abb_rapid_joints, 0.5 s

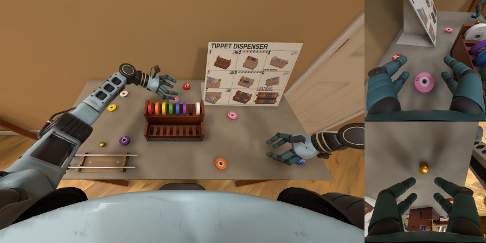R joints 105 123 -118 129 97 -73 -155, 285 -373 56, 15 39 -91, -94 35 0, 35, tips 19 -26 131, 19 25 131, -19 26 131, -19 -26 131. L joints 55 28 -53 63 111 -64 16, 595 48 93, 9 -87 -48, -99 -10 0, 70, tips 19 43 131, 19 -43 131, -19 -42 131, -19 43 131. Torso joints 705. Base. Head 0 58. Camera 121 -1 540, 53 0 -85, 0 -100 0
T_ROB_R: MoveAbsJ [105.4,123.4,-117.8,129.4,96.6,-72.6,-155.4], vmax, fine, tool0;
T_ROB_R: g_MoveTo 34.7;
T_ROB_R: Set_thumb [18.6,-25.5,130.7];
T_ROB_R: Set_index [18.6,25.4,131.2];
T_ROB_R: Set_middle [-18.6,25.6,131.2];
T_ROB_R: Set_ring [-18.6,-25.7,131.0];
T_ROB_L: MoveAbsJ [54.7,27.9,-52.5,62.8,111.4,-64.3,16.3], vmax, fine, tool0;
T_ROB_L: g_MoveTo 69.8;
T_ROB_L: Set_thumb [18.6,43.1,131.0];
T_ROB_L: Set_index [18.6,-43.0,130.9];
T_ROB_L: Set_middle [-18.6,-42.2,130.7];
T_ROB_L: Set_ring [-18.6,42.6,131.0];
Set_torso [705.0];
Set_base [0.0,0.0,0.0];
Set_head [0.1,58.1];

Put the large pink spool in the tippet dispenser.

T_ROB_R: g_MoveTo 35.3;
T_ROB_R: Set_thumb [18.5,-25.6,130.7];
T_ROB_R: Set_index [18.6,25.7,131.3];
T_ROB_R: Set_middle [-18.6,25.4,131.1];
T_ROB_R: Set_ring [-18.6,-25.4,131.5];
T_ROB_L: MoveAbsJ [49.0,21.0,-47.6,47.6,116.2,-65.5,-0.6], vmax, fine, tool0;
T_ROB_L: Set_thumb [18.6,43.2,131.0];
T_ROB_L: Set_index [18.6,-42.6,131.0];
T_ROB_L: Set_middle [-18.6,-42.3,130.7];
Set_base [-0.1,-0.1,0.0];
